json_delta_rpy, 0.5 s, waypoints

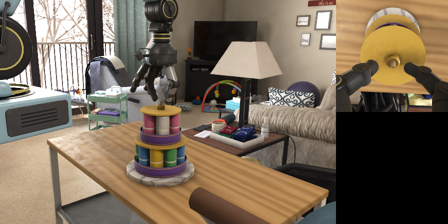R 544 -74 274, 0 0 -100, 18 98 0, 44, tips 0 -36 175, 30 122 159, 0 31 177, -30 123 159. Camera -226 -736 473, 75 61 -24, 64 -77 1

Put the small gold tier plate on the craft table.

{"arm": {"position": {"x": 0.7, "y": 1.3, "z": -17.0}, "rotation": {"roll": 0.0, "pitch": -0.2, "yaw": 0.0}, "grip": 0.30, "thumb": {"thumb_x": 0.0, "thumb_y": 0.3, "thumb_z": 1.0}, "index": {"index_x": 0.0, "index_y": 3.0, "index_z": -2.0}, "middle": {"middle_x": 0.0, "middle_y": 2.5, "middle_z": 0.9}, "ring": {"ring_x": 0.0, "ring_y": 1.6, "ring_z": -1.9}}}
